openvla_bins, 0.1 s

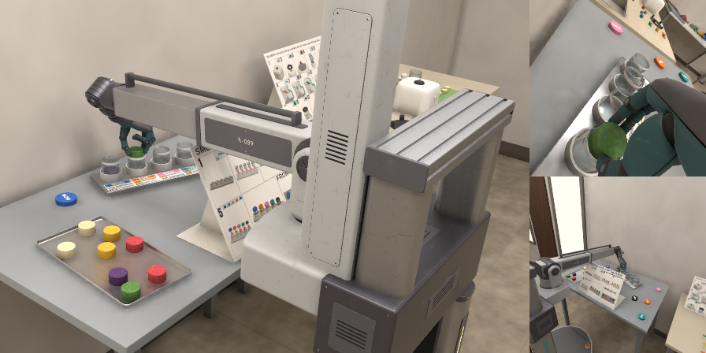R -380 -80 2005, -6 90 44, 81 -21 55, 35, tips 15 19 122, 24 70 123, 6 68 122, -8 29 64, -17 31 56. Base. Camera 914, 6 -90 -44

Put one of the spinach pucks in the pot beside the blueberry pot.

128 128 128 128 128 128 55 127 125 129 129 130 129 128 129 129 128 128 128 128 128 128 128 128 128
